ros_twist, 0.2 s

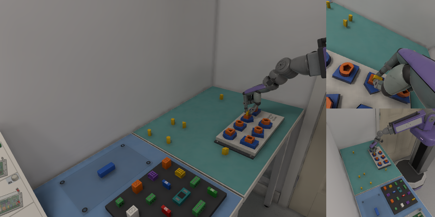R 580 -118 805, -5 25 -97, 99 -10 -8, 0, tips 16 38 122, 17 56 121, 7 33 70, -8 29 64, -17 30 56. Base. Camera 280 704 1272, 63 -62 -47, -72 -69 -6

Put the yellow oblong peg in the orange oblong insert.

twist: {linear: {x: 0.000, y: -0.002, z: 0.001}, angular: {x: 0.00, y: 0.00, z: 0.00}}
gripper: {position: 0.000}
thumb: {thumb_x: -0.010, thumb_y: -0.048, thumb_z: 0.018}
index: {index_x: -0.003, index_y: 0.035, index_z: 0.010}
middle: {middle_x: 0.000, middle_y: 0.000, middle_z: 0.000}
ring: {ring_x: -0.002, ring_y: -0.001, ring_z: 0.006}
little: {little_x: 0.000, little_y: 0.000, little_z: 0.000}
cmd_vel: {linear: {x: 0.000, y: 0.000}, angular: {z: 0.00}}
